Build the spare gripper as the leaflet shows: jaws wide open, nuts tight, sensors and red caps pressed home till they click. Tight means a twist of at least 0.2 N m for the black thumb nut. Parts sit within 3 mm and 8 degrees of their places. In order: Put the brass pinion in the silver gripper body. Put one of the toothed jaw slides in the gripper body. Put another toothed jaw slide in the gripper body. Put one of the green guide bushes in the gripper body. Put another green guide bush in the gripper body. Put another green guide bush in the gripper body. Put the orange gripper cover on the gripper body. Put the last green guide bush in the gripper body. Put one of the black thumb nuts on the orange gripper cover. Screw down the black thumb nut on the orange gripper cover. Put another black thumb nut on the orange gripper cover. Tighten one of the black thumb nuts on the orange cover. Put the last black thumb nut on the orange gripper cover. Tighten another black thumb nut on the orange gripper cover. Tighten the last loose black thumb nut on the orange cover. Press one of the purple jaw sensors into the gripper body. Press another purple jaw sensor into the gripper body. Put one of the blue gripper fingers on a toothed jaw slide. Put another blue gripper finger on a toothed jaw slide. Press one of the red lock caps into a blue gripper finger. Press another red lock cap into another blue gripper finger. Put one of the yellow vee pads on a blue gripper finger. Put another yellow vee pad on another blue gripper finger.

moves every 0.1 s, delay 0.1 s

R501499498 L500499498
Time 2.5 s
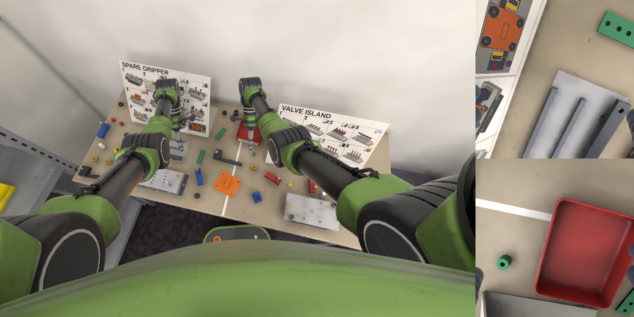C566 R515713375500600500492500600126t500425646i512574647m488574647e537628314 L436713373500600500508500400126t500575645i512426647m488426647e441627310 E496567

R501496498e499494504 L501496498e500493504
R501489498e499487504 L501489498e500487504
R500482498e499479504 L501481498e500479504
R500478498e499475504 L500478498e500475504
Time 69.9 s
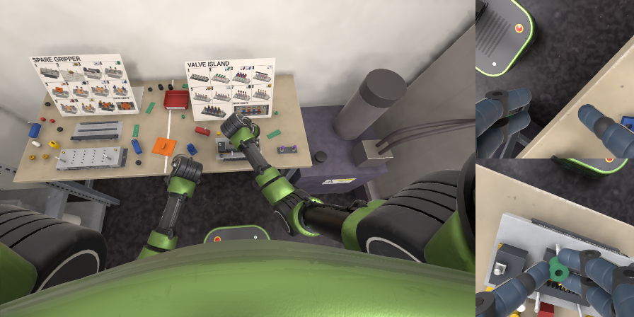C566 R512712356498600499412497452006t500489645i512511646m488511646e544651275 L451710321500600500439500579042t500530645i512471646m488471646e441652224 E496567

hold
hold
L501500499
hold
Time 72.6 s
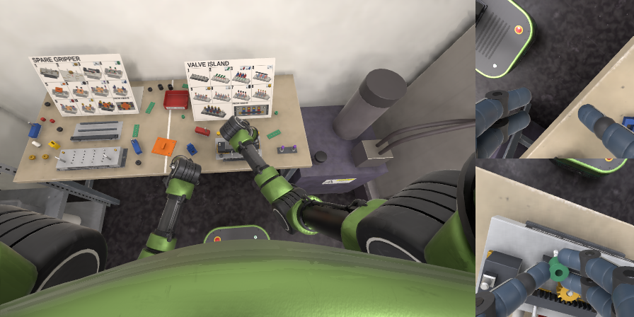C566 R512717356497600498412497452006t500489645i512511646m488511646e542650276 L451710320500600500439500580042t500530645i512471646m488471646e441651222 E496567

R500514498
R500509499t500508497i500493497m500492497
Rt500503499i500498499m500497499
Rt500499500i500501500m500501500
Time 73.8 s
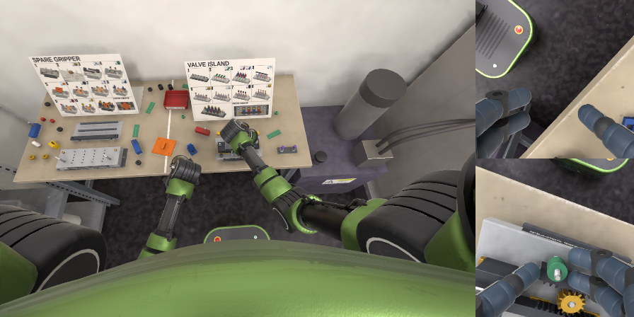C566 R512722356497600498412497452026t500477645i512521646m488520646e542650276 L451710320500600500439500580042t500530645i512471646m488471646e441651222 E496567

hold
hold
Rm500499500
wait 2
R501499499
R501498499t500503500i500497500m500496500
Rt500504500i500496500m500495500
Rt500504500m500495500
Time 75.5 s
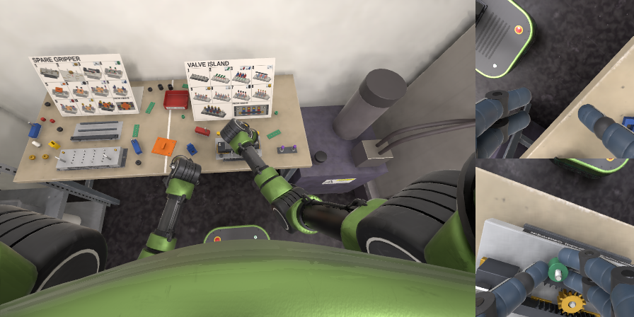C566 R512722356497600498412497452009t500486646i512511647m488514648e542650276 L451710320500600500439500580042t500530645i512471646m488471646e441651222 E496567

Rt500510496i500495497m500492496
Rt500514494i500492496m500489495
R500499500t500515494i500491496m500487495
Rt500512495i500493497m500490496
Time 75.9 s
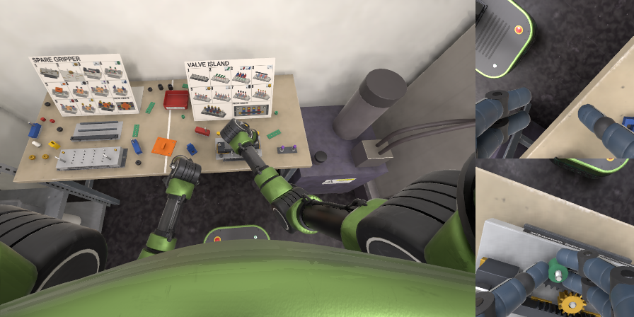C566 R512722356497600498412497452006t500488645i512510646m488513647e542650276 L451710320500600500439500580042t500530645i512471646m488471646e441651222 E496567

Rt500510496i500494498m500491497
hold
R499499499501500499500t500512495i500492497m500489496
R498499498t500513494i500491496m500488495
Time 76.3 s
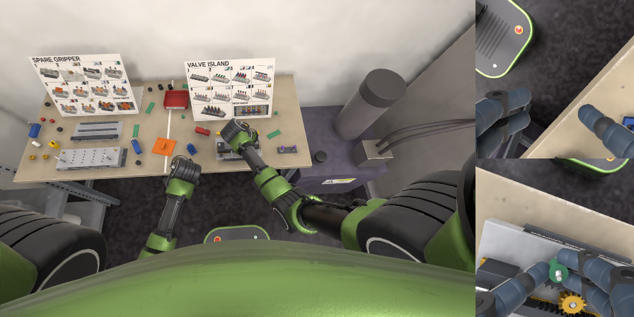C566 R512722356497600498412497452006t500488645i512510646m488512647e542650276 L451710320500600500439500580042t500530645i512471646m488471646e441651222 E496567

R498499498500500498500
R500500498
Rt500513495m500490496
R501500498
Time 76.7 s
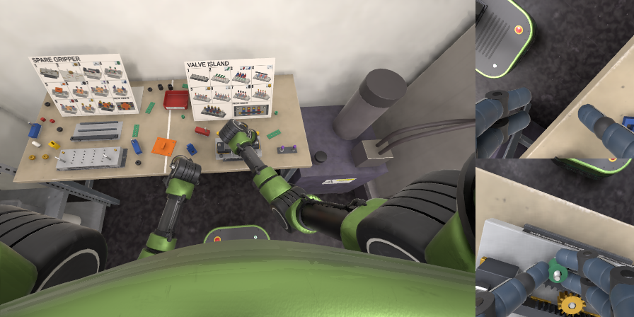C566 R511722356499600498412498452006t500488645i512509646m488512647e541650276 L451710320500600500439500580042t500530645i512471646m488471646e441651222 E496567

Rt500511496i500494498m500491497
Rt500510496i500495498m500492497
R500500499
R499500499t500511496i500494498m500491497
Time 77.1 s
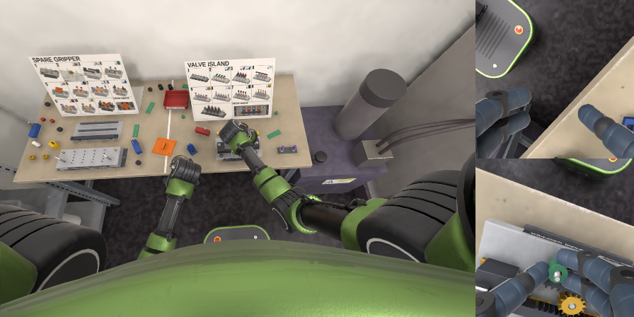C566 R512722356499600498412499452006t500488645i512510646m488512647e542650276 L451710320500600500439500580042t500530645i512471646m488471646e441651222 E496567

Rt500512495i500493497m500490496
Rt500511496m500491497
R500499499t500506498i500497499m500495499
Rt500501500i500499500m500499500
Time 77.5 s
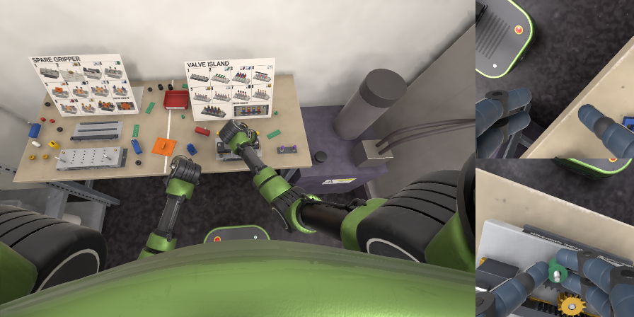C566 R511722356500600498412499452006t500487646i512510646m488512647e541650276 L451710320500600500439500580042t500530645i512471646m488471646e441651222 E496567

Rt500499500i500502500m500502500
Rt500498500i500503500m500503500
R501500499t500497500i500504500m500504500
Rt500493499i500508500m500507499
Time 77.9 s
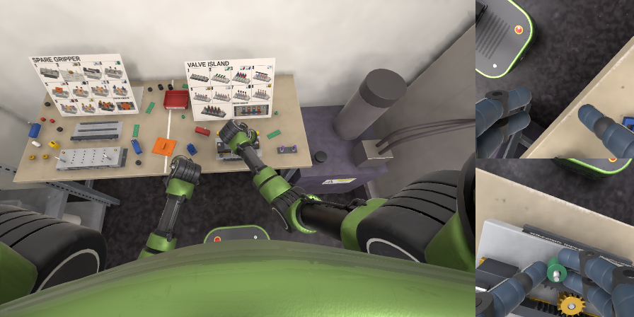C566 R511722356500600498412499452011t500485646i512512646m488514647e542650276 L451710320500600500439500580042t500530645i512471646m488471646e441651222 E496567

Rt500492499i500508500m500507499
Rt500495499i500507500
Rt500498500
Rm500501500
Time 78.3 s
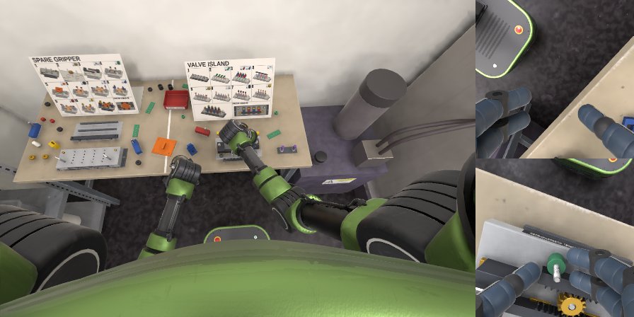C566 R512722356499600498412499452025t500478645i512520646m488521646e542650276 L451710320500600500439500580042t500530645i512471646m488471646e441651222 E496567

hold
hold
R500482499
R503465496500499500500
R514454486501496500500
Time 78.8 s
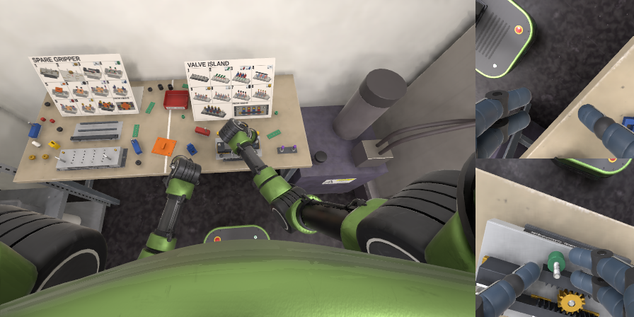C566 R512719356499600498412499452026t500478645i512521646m488521646e542650276 L451710320500600500439500580042t500530645i512471646m488471646e441651222 E496567

R529456473501493500500
R543466461500491500500
R551476453500491500500
R555484449500491500500
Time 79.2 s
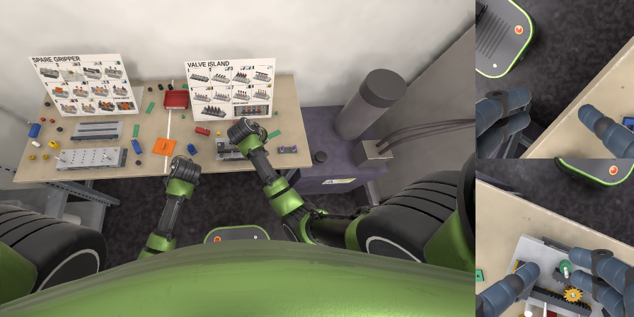C566 R522705347499600499416499445026t500478645i512521646m488521646e549653265 L451710320500600500439500580042t500530645i512471646m488471646e441651222 E496567

R555488449501491500500
R555489449500491499500
R554490450500491499500
R549490454500491499500
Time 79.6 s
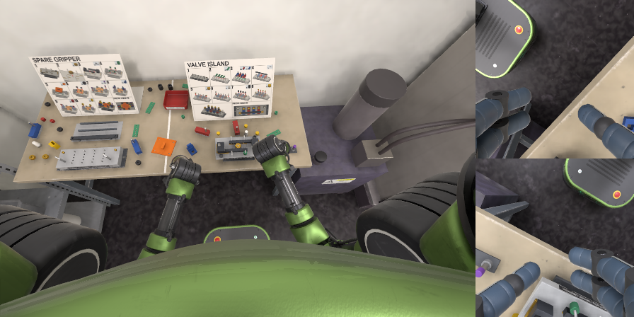C566 R541700330499600499423499436026t500478645i512521646m488521646e561654243 L451710320500600500439500580042t500530645i512471646m488471646e440651222 E496567

R541492461501493499500
R526494474501495499500
hold
hold
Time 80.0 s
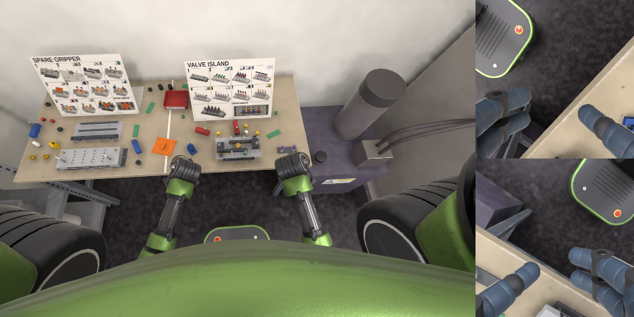C566 R554698318500600500428500430026t500478645i512521646m488521646e565649224 L451710320500600500439500580042t500530645i512471646m488471646e440651223 E496567

hold
hold
hold
hold
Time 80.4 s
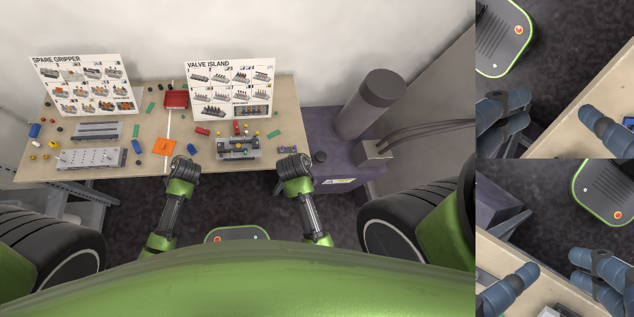C566 R554698317500600500429500430026t500478645i512521646m488521646e565649222 L451710320500600500439500580042t500530645i512471646m488471646e441651222 E496567

B502500500
B508501500
B516502501
B524503501
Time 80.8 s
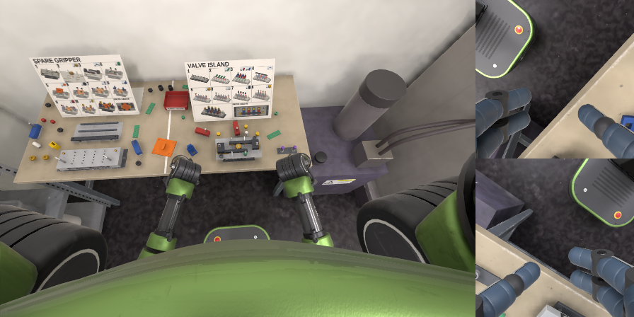C566 R554698318500600501429500430026t500478645i512521646m488521646e565649225 L451709321500600500439500580042t500530645i512471646m488471646e440652225 E496567

B531504501
B539505502
B545506502
R500500501 B550506502
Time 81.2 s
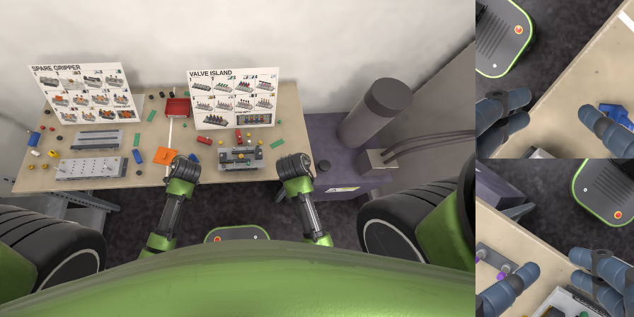C566 R554698318500600500429500430026t500478645i512521646m488521646e565649221 L451710321500600500439500580042t500530645i512471646m488471646e441652221 E496567

B555506502
B559507502
B561508502
B562508503
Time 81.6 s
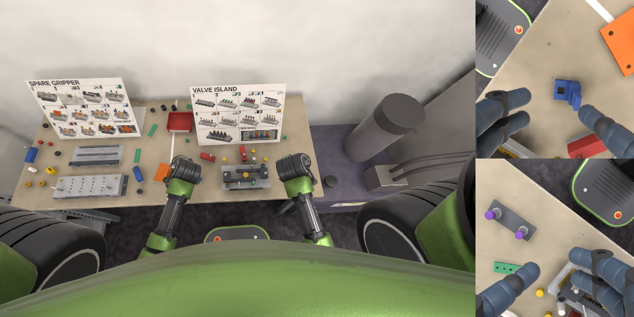C566 R554698318500600500429500430026t500478645i512521646m488521646e566649220 L451710320500600500439500580042t500530645i512471646m488471646e441652220 E496567

B562507503
B561507502
B559507502
B556507502
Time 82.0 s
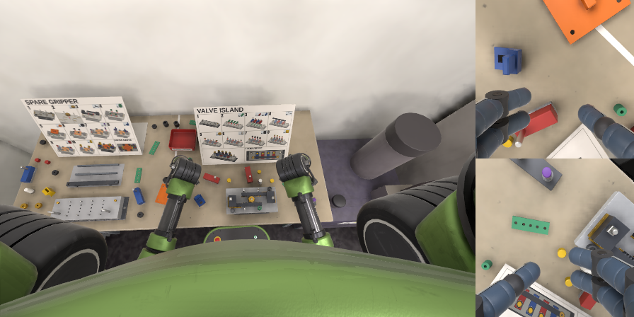C566 R554698317500600500429500430026t500478645i512521646m488521646e566649219 L451710320500600500439500580042t500530645i512471646m488471646e441651219 E496567

B552506502
B547506502
B541505502
B534504502
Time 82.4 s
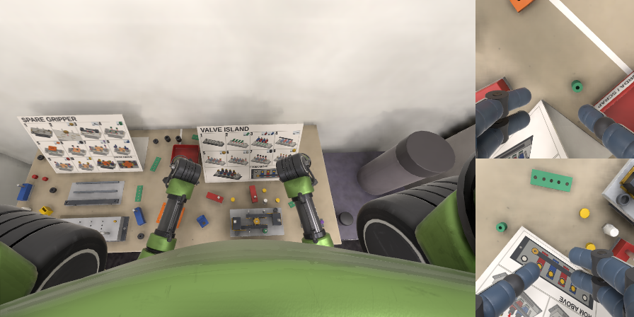C566 R554698317500600500429500430026t500478645i512521646m488521646e566649219 L451710320500600500439500580042t500530645i512471646m488471646e441651219 E496567

B527503501
B519503501
B511502500
hold
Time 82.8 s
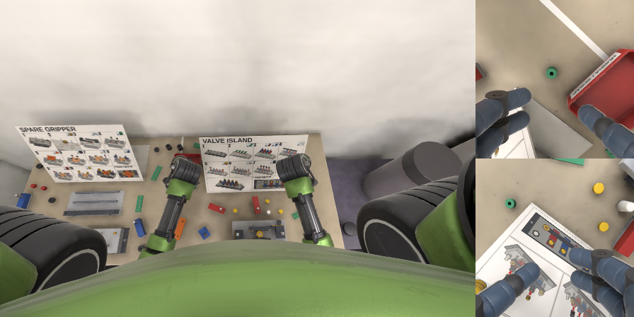C567 R554698316500600500429500430026t500478645i512521646m488521646e566648220 L451710319500600500439500580042t500530645i512471646m488471646e441651220 E496567

hold
hold
hold
hold
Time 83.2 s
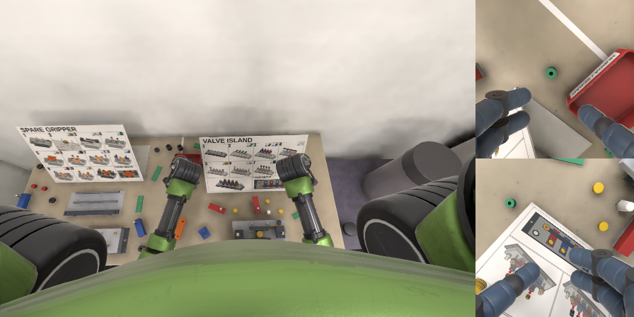C566 R554698318500600500429500430026t500478645i512521646m488521646e565649223 L451710320500600500439500580042t500530645i512471646m488471646e440651223 E496567

hold
hold
hold
hold
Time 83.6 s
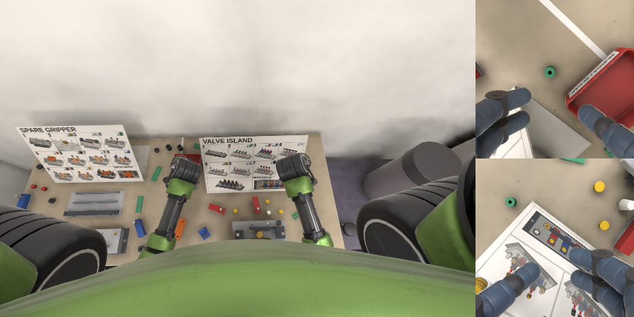C566 R554698317500600500429500430026t500478645i512521646m488521646e565649222 L451710320500600500439500580042t500530645i512471646m488471646e441651222 E496567

R500476498501504500500 L500474499498504500500
R500452499502509500500 L500449500495508500500t500501500
R500433501502513500500 L500429501493511499500
R501431505502514501500 L500424501492512499500i500499500
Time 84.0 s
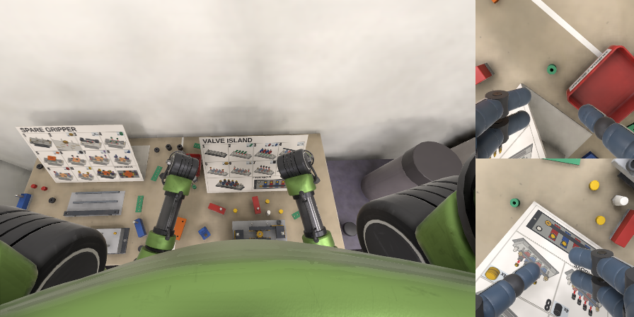C566 R554688318500600502424501435026t500478645i512521646m488521646e565649224 L451699321500600497444503583042t500530645i512471646m488471646e441652224 E496567

R503440521502514501500 L500421501492513499500
R506455540501514501500 L502422501491513499500t500501500m500499500
R508473558501514501500 L512428507491513498500
R510487568501514501500 L525439515491513498500
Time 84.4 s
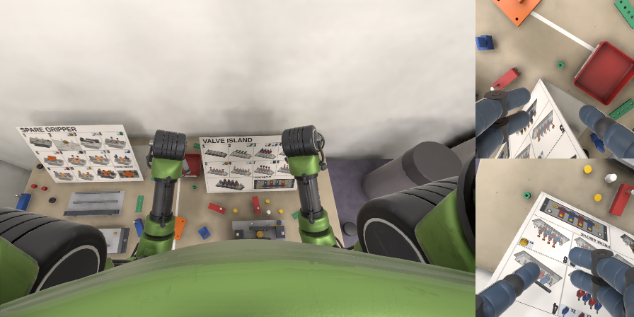C566 R555668327499600504414502449026t500478645i512521646m488521646e560653238 L451672321500599488457511590044t500531645i512470646m488470646e444654234 E496567

R511496572502514501500 L543460525491513497500
R512499573502514500500 L558479532491513497500
R512499572503514500500 L567493535492512497500
R512499571503514501500 L570497536492512496500
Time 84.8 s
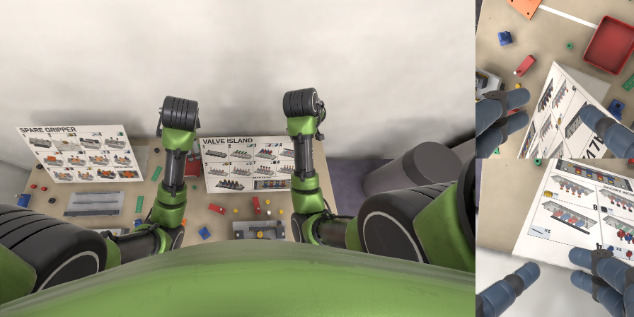C566 R560667354499600506406501466026t500478645i512521646m488521646e554653270 L470659330500597476474523594044t500531645i512470646m488470646e452652261 E496567

R511505568503514501500 L570499536492512496500
R510514563503514501500 L570499537492512495500
R507527546503512501500 L570500537493512495500
R504535527503510501500 L567503536493511494500
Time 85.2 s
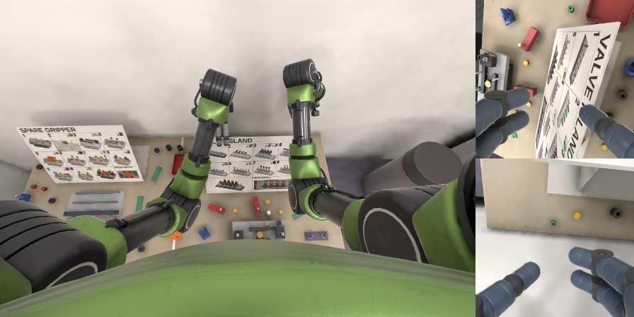C566 R563671377499600508402501482026t500478645i512521646m488521646e553647288 L494659344500594466489534594044t500531645i512470646m488470646e463646279 E496567

R501529510 L554515528494510494500
R499515501502503500500 L537528518495508495500
L519535504
L507535494499502498500
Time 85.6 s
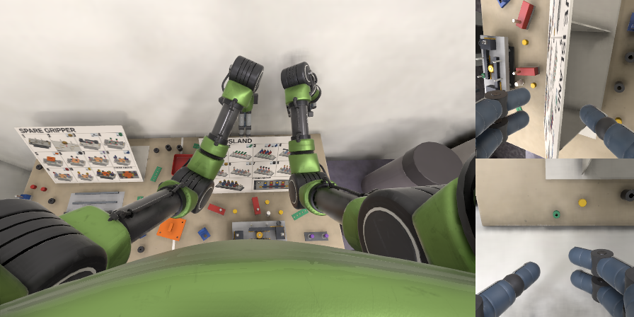C566 R563679379499599510401500488026t500478645i512521646m488521646e553647288 L509667351501591459501541591044t500531645i512470646m488470646e469640287 E496567

L501534487
R499499499 L499531486501500499500t500496500i500504500m500504500
L499522489i500505500
Lt500495500m500504500
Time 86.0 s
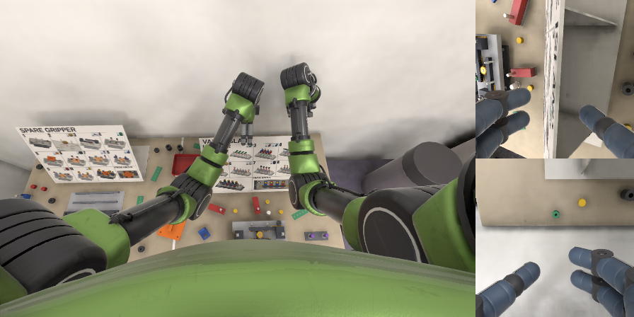C566 R563679380499599511401500488026t500478645i512521646m488521646e553647289 L510677348501591459502541591041t500530645i512471646m488471646e468643283 E496567

Lt500495500i500505500m500504500
L500500499t500496500i500504500m500504500
Lt500496500i500504500m500504500
Lt500496500i500504500m500504500
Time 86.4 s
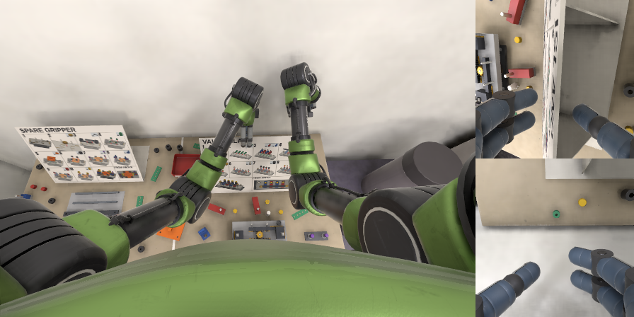C566 R563679380499599511401500488026t500478645i512521646m488521646e553647288 L510678347501591460502540591031t500524645i512477646m488476646e467644281 E496567

Lt500496500i500504500m500504500
Lt500496500i500504500m500504500
Lt500496500i500504500m500504500
Lt500496500i500504500m500504500
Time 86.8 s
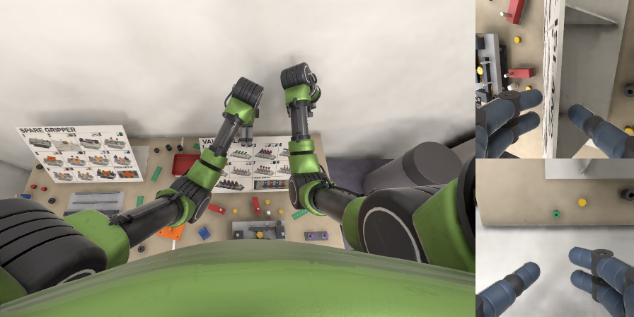C566 R563679380499599511401500488026t500478645i512521646m488521646e553647289 L510678347502591460502540591021t500519645i512482646m488481646e467644281 E496567

Lt500496500i500504500m500504500
Lt500496500i500504500m500504500
Lt500496500i500504500m500504500
Lt500496500i500504500m500504500
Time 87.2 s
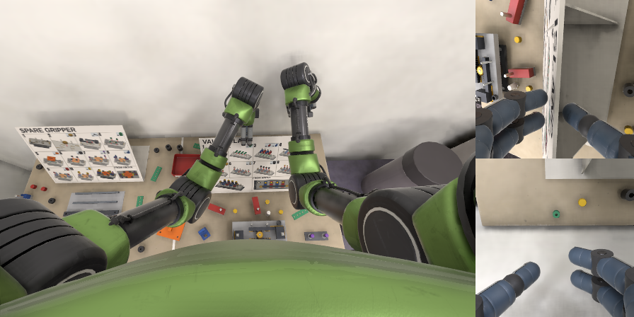C566 R563679380499599511401500488026t500478645i512521646m488521646e553647288 L510678347502591460502540591012t500514645i512486646m488485646e467644281 E496567

Lt500496500i500504500m500504500
Lt500496500i500504500m500504500
Lt500496500i500505500m500504500
Lt500496500i500502500m500504500
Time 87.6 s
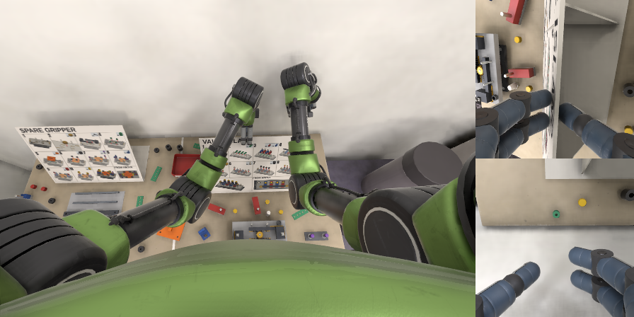C566 R563679380499599511401500488026t500478645i512521646m488521646e553647288 L510678347502591460502540591004t500510645i512489647m488489646e467644281 E496567

Lt500496500i500499500m500504500
Lt500501500m500505500
Lt500490495i500510496m500508497
Lt500479487i500519491m500517491
Lt500471480i500525487m500523486
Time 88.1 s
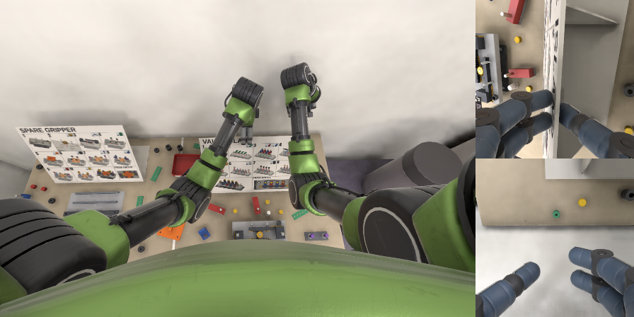C566 R563679380499599511401500488026t500478645i512521646m488521646e553647289 L510678347502591460502540591000t500508645i512491646m488492647e467644281 E496567

Lt500472481
hold
Lt500473482
hold
hold
R498499498
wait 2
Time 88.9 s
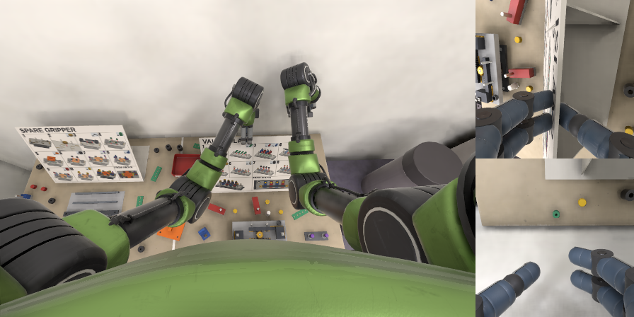C566 R563679380499599511401500488026t500478645i512521646m488521646e553647288 L510678347501591459502541591000t500506644i512492646m488493646e467644281 E496567

hold
L499491483504500500500
L500484468508500500500
L500480455511500500500
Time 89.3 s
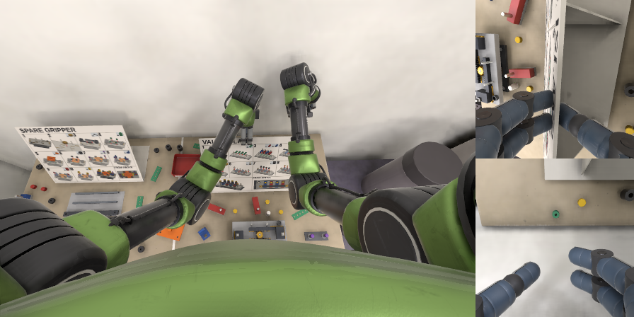C567 R563679379499599510401500488026t500478645i512521646m488521646e553647288 L510677344501592461502539592000t500506644i512492646m488493646e467644280 E496567

R499498498 L501481451512500500500
L501483449512500500500
L501486449512500500500
L501489450512500500500
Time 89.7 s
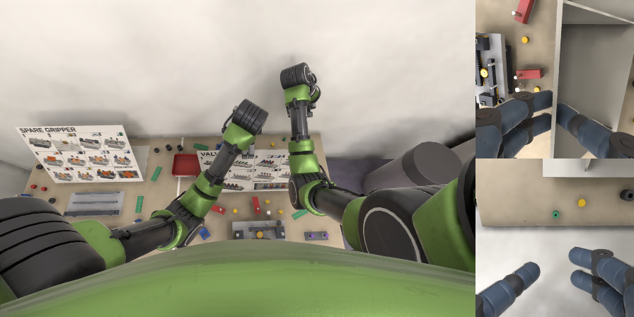C566 R563679380499599511401500488026t500478645i512521646m488521646e553647289 L511671329501597476502524597000t500506644i512492646m488493646e463650266 E496567

L501492450512500501500t500474484m500523487
L501495449511500501500
L501498448511500501500
L501502448511500500500
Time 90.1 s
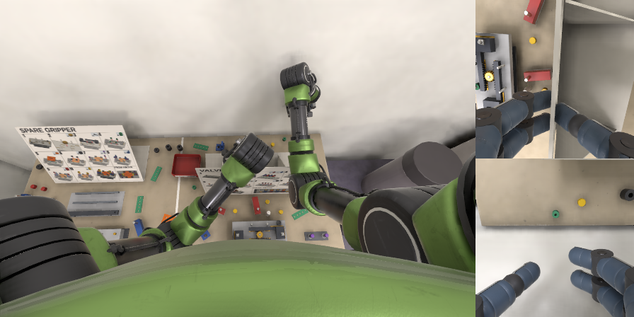C566 R563679380499599510401500488026t500478645i512521646m488521646e553647289 L511669311500600490501510600000t500506643i512492646m488493646e455654252 E496567

L501505448511501500500
L500508449511501500500
L500511450512500500500
L500515451512500500500
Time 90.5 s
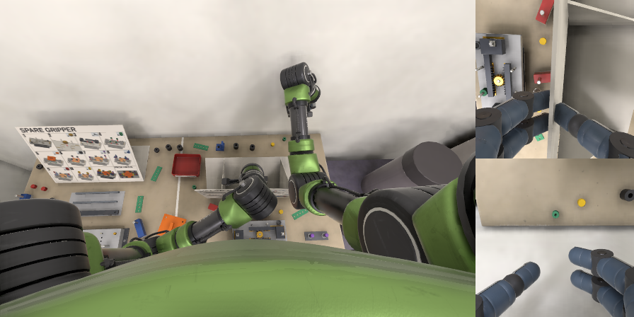C566 R563679380499599511401500488026t500478645i512521646m488521646e553647289 L512670294500600505502495600000t500506643i512492646m488493646e443654243 E496567

R500503499 L501517454511500500500
R500521499t500504499i500498500m500498500 L500514469507500500500
R500543499t500501500i500499500 L500509484
R500560499t500503499i500498499
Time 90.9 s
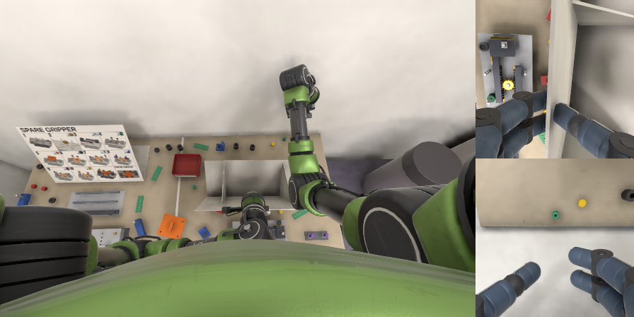C566 R563685381499599511401501488023t500480645i512520646m488520646e553647288 L512675281500598518502482598000t500505643i512492646m488493646e432653243 E496567

R500567499t500499500i500501500m500501500
R500569499i500500501m500500501
R500568498t500499501i500500501 Lt500476485i500524487m500524486
R500562498m500499500
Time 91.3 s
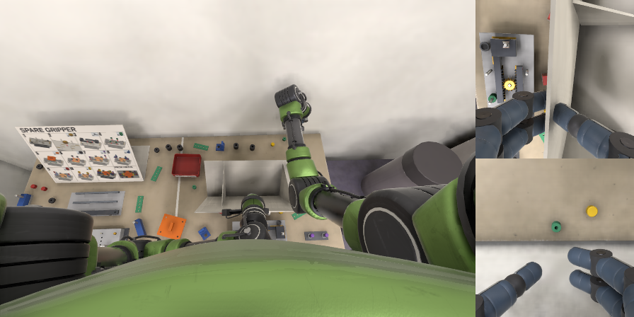C566 R563706380499599510401500488024t500480645i512520647m488520647e553648286 L512675280500598517501483598000t500505643i512492646m488493646e432653243 E496567

R500552499
R500533499
R500516499
hold
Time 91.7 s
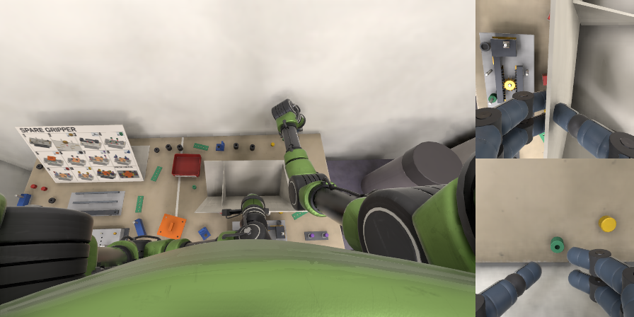C566 R563723380499599510401500488023t500479646i512520647m488519647e553647288 L512675280500599517501483598000t500505643i512492646m488493646e432653243 E496567

hold
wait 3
R500500500
hold
hold
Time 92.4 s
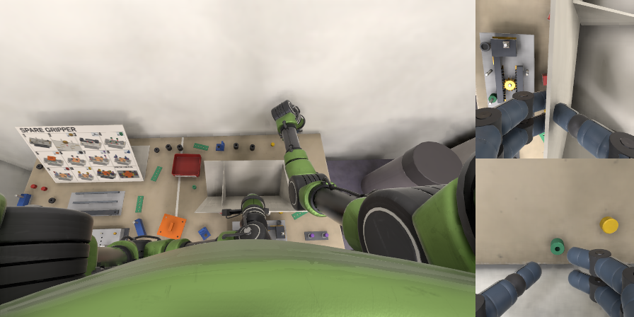C566 R563724380499599511401500488023t500479646i512520647m488519647e553647289 L512675280500599517501483599000t500505643i512492646m488493646e432653243 E496567

hold
R499509502 Lt500477486m500525485
R499519505500501501500
R499528505
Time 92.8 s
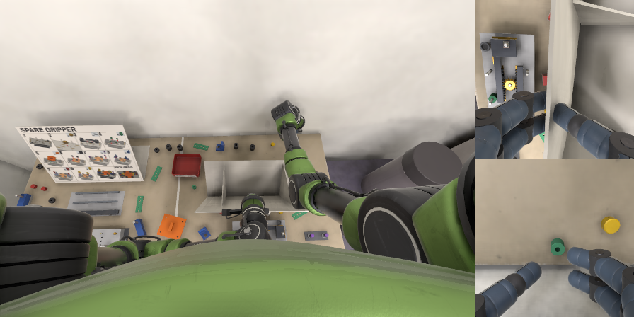C566 R563725381499599511401500488023t500479646i512520647m488519647e553647289 L512675280500599517501483598000t500505643i512492646m488493646e432653243 E496567

R499531502
R499526500500500500500
R500517499
R500508499
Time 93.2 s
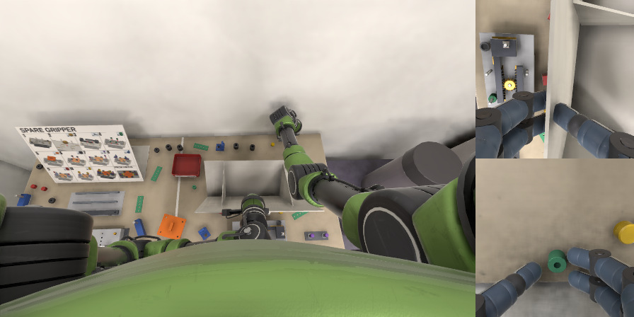C566 R563735382498599510401500488023t500479646i512520647m488519647e553644295 L512675280500599517501483599000t500505643i512492646m488493646e432653243 E496567

R500504498
hold
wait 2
Rt500505500i500495500m500495500
hold
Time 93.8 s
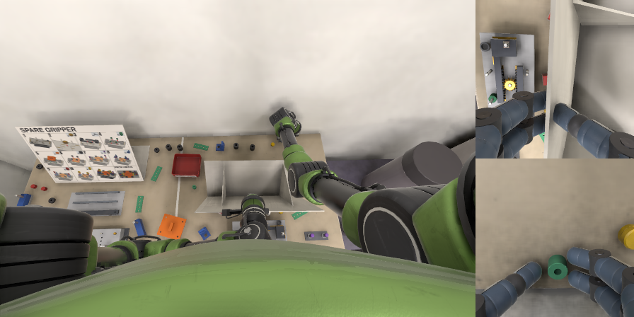C566 R563737382499599510401500488023t500479646i512519647m488519647e553643297 L512675280500599517501483598000t500505643i512492646m488493646e432653243 E496567

Rt500506500i500495500m500495500
Rt500506500i500494500m500495500 Lt500477487m500525484
Rt500505500i500495500m500495500
Rt500501500i500497500m500495500
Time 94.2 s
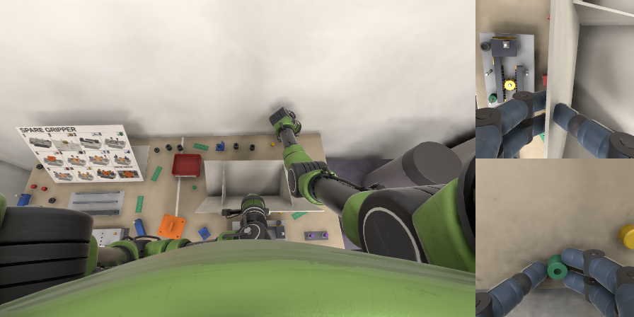C566 R563737382499599510401500488012t500485646i512514647m488514647e553643297 L512675280500599517501483599000t500505643i512492646m488493646e432653243 E496567

Rt500504498i500497499m500498499
Rt500509496i500494497m500495497
Rt500514494i500490496m500492496
R500500500t500513494i500489495
